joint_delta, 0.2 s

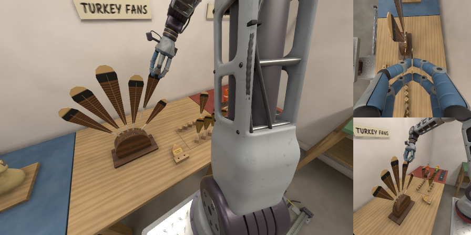R joints 18 18 89 27 83 -22, 792 -48 388, 1 47 -88, 100 -3 0, 0, tips 18 -5 146, 18 6 146, -18 6 145, -18 -5 145. Torso joints 430. Base. Camera 277 147 590, 65 -38 -65, -51 -86 0

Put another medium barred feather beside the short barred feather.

R504465565514484470500t500527482i500460470m500463472r500538471 B500500500
